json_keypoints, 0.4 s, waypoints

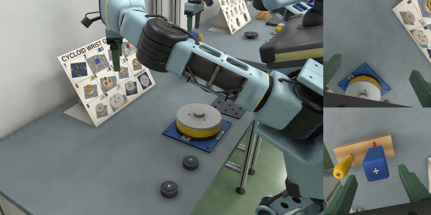R 635 -382 252, 0 0 -100, -1 100 0, 66. L 618 188 302, 0 0 -100, 60 -80 0, 110. Base. Camera 12 855 688, 46 -70 -54, -84 -54 0
{"right": {"points": [635.1, -381.4, 372.5, 634.9, -424.7, 252.5, 634.4, -338.5, 252.4]}, "left": {"points": [618.2, 188.6, 421.7, 657.0, 136.2, 302.0, 579.5, 240.0, 301.4]}, "base": [0.0, 0.0, 0.000]}

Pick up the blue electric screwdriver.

{"right": {"points": [635.9, -381.8, 283.9, 637.7, -425.2, 164.0, 635.1, -339.0, 163.8]}, "left": {"points": [618.2, 188.7, 421.5, 657.0, 136.2, 301.8, 579.5, 240.0, 301.3]}, "base": [-0.2, -0.1, 0.000]}
